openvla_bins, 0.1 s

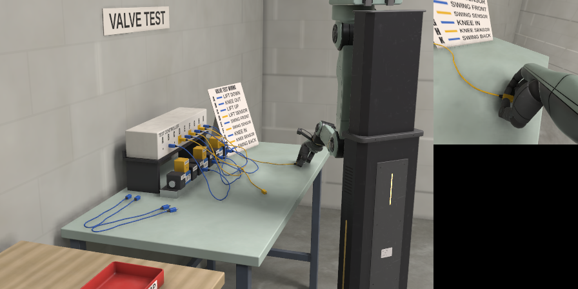R 376 99 2674, -41 87 28, 14 -24 96, 0, tips 22 41 128, 25 69 131, 8 52 77, -14 50 69. Base. Camera 748, -1 -97 -24

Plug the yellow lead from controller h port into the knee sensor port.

127 121 125 128 136 130 0 128 127 129 127 129 128 128 129 127 128 129 128 128 128 128
